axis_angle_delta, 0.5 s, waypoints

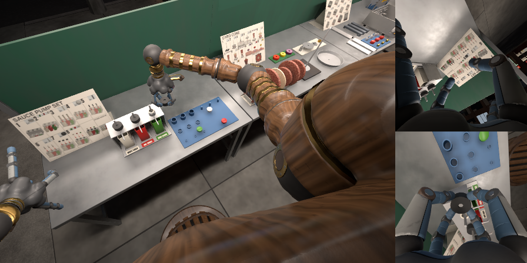R 748 -177 1045, 0 -1 -100, -43 90 -1, 47, tips 0 -34 178, 33 0 178, 0 32 179, -33 0 179. L 570 440 1081, 75 2 -66, -3 100 0, 57, tips 0 39 179, 146 0 158, 0 -38 179, -145 0 158. Base. Camera 96 -31 1772, 45 -25 -86, -48 -88 0

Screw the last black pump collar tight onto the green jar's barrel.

right position: 1.5 8.0 3.3; rotation: 0.02 0.01 1.00 15.8; gripper: 3.2; thumb: 0.0 0.9 -0.4; index: -1.4 0.1 -0.6; middle: 0.0 -1.4 -0.6; ring: 1.6 0.0 -0.7
left position: 0.0 0.0 0.0; gripper: 5.8; thumb: 0.0 0.0 0.0; index: 0.0 0.0 0.0; middle: 0.0 0.0 0.0; ring: -0.1 0.0 0.0
base: 0.0 0.0 0.0
